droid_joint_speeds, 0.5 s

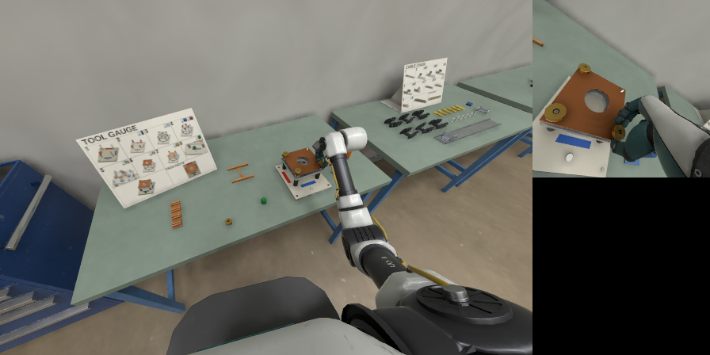R joints 30 22 90 19 -82 2, 571 -372 964, -1 -1 -100, 100 -6 0, 29, tips 15 25 124, 24 68 125, 6 68 125, -10 40 61, -21 40 55. Torso joints 402. Base. Head -12 48. Camera 73 -21 1502, 65 -14 -75, -21 -98 0

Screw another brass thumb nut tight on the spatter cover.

[0.51, 0.16, -0.80, 1.03, -0.45, -1.93, 0.71, 0.000, 0.000, 0.000, -0.002, -0.001, 0.000, 0.000, 0.000, 0.000, 0.000, -0.001, 0.005, 0.001, -0.003, 0.008, 0.000, 0.000, 0.000, 0.000, 0.00, 0.00]
